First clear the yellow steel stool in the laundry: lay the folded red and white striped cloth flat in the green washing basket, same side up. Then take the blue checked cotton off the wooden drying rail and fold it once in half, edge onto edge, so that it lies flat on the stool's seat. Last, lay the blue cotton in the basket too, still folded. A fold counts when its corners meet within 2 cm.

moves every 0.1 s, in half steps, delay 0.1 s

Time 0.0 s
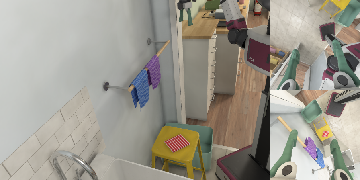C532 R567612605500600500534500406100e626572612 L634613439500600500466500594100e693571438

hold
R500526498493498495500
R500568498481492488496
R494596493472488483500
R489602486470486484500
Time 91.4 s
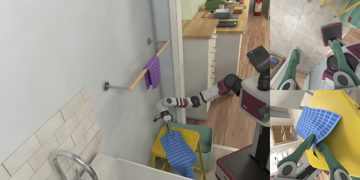C532 R522774527514566426488575565002e575750580 L634696439500600500466500594100e693654438

hold
hold
hold
hold
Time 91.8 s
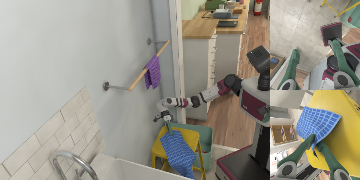C532 R522774527514566426488575565002e575750580 L634696439500600500466500594100e693654438

hold
hold
hold
hold
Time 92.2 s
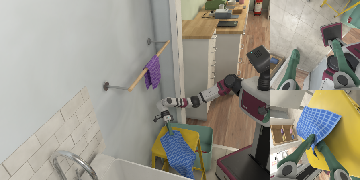C532 R522774527514566426488575565002e575750580 L634696439500600500466500594100e693654438

hold
hold
hold
hold
hold
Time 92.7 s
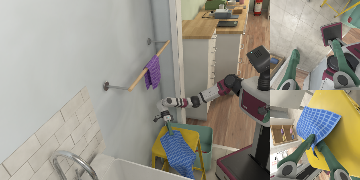C532 R522774527514566426488575565002e575750580 L634696439500600500466500594100e693654438

hold
hold
hold
hold
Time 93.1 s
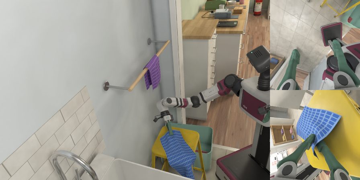C532 R522774527514566426488575565002e575750580 L634696439500600500466500594100e693654438

hold
hold
hold
hold
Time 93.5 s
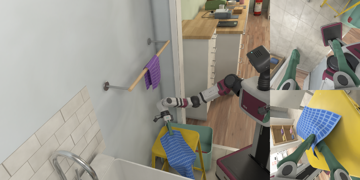C532 R522774527514566426488575565002e575750580 L634696439500600500466500594100e693654438

hold
hold
hold
hold
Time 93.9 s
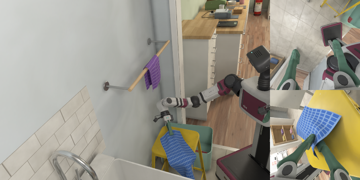C532 R522774527514566426488575565002e575750580 L634696439500600500466500594100e693654438

hold
hold
hold
R501500504500502500500
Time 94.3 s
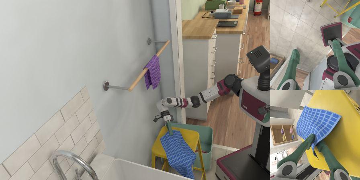C532 R522774527514566426488575565002e575750580 L634696439500600500466500594100e693654438

R502500528506508501500
R504502554514514502500
R503502564516514502500
R503502564514514500500
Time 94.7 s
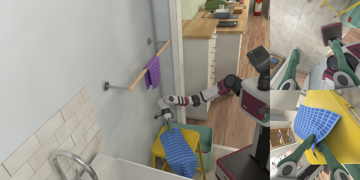C532 R523774537507572431493569572002e577752588 L634695439500600500466500594100e693654438

R507502562516516500500
R512502559516516500500
R518500558516516498500
R524498555516516498500
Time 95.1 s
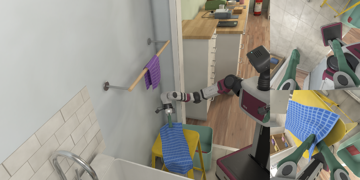C532 R525775549499579439501561579002e581753596 L634696439500600500466500594100e693654438

R532496552516516498500
R536496552516516498500
R537496549516516496500
R537494547516516496500
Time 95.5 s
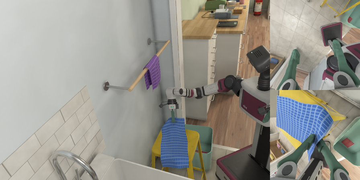C532 R533774562492587451514550586002e589752612 L634696439500600500466500594100e693654438

R537494547516514496500
R537494545514512496500
R538492543512510496500
R538490541512508496500
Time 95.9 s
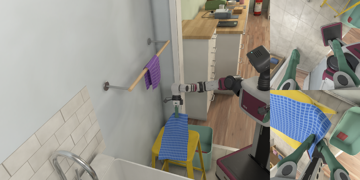C532 R540772571489591460523541588002e595747621 L634696439500600500466500594100e693654438

R536490541511508494500
R536492539509508495500
R536492539510506497500
R534490538510506497500
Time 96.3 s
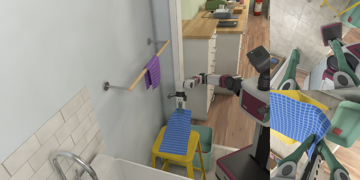C532 R549770581490595470530532590002e604730635 L634696439500600500466500594100e693654438

R521494523506504497500
R507498507
hold
hold
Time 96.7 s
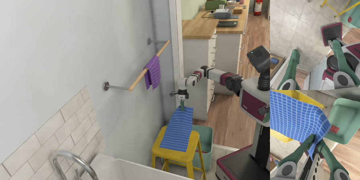C532 R552770584490596472531529590002e607723637 L634696439500600500466500594100e693654438

hold
hold
hold
hold
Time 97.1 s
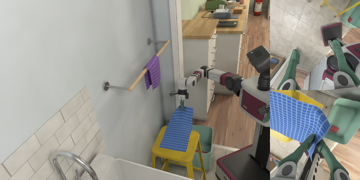C532 R552770584490596472531529590002e606723637 L634695439500600500466500594100e693654438

hold
hold
hold
hold
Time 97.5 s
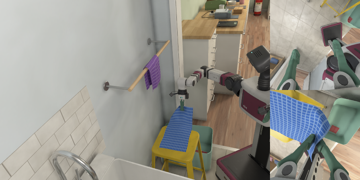C532 R552770584490596472531529590002e606723637 L634696439500600500466500594100e693654438

hold
hold
hold
hold
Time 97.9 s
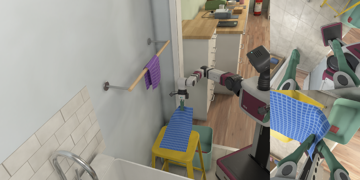C532 R552770584490596472531529590002e606723637 L634696439500600500466500594100e693654438

hold
hold
hold
hold
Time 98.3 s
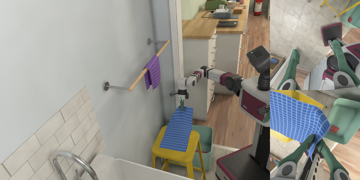C532 R552770584490596472531529590002e606723637 L634696439500600500466500594100e693654438

hold
hold
hold
hold
hold
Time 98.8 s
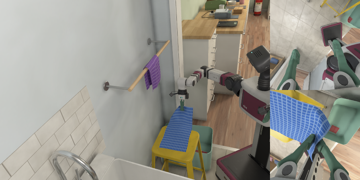C532 R552770584490596472531529590002e606723637 L634696439500600500466500594100e693654438

hold
hold
hold
hold
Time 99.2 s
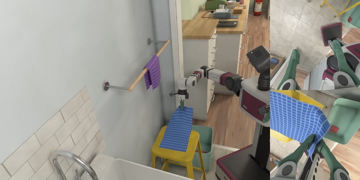C532 R552770584490596472531529590002e606723637 L634696439500600500466500594100e693654438

hold
hold
hold
hold
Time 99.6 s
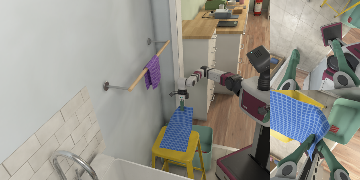C532 R552770584490596472531529590002e606723637 L634696439500600500466500594100e693654438

hold
hold
hold
hold
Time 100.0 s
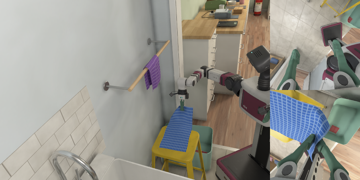C532 R552770584490596472531529590002e606723637 L634696439500600500466500594100e693654438

hold
hold
hold
hold
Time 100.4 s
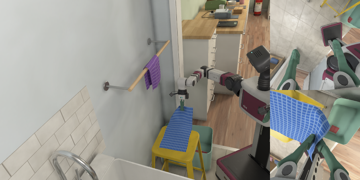C532 R552770584490596472531529590002e606723637 L634696439500600500466500594100e693654438

hold
hold
hold
hold
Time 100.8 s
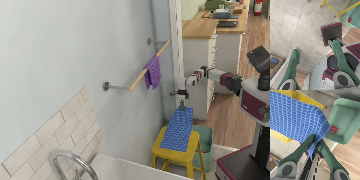C532 R552770584490596472531529590002e606723637 L634696439500600500466500594100e693654438

hold
hold
hold
hold
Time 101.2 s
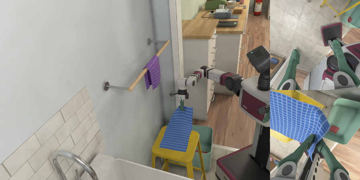C532 R552770584490596472531529590002e606723637 L634696439500600500466500594100e693654438

hold
hold
hold
hold
hold
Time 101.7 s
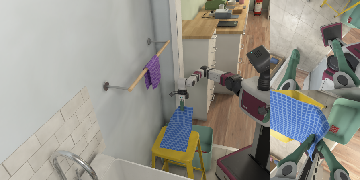C532 R552770584490596472531529590002e606723637 L634696439500600500466500594100e693654438

hold
hold
hold
hold
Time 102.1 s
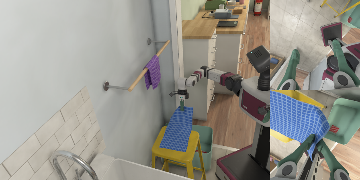C532 R552770584490596472531529590002e606723637 L634696439500600500466500594100e693654438

hold
hold
hold
hold
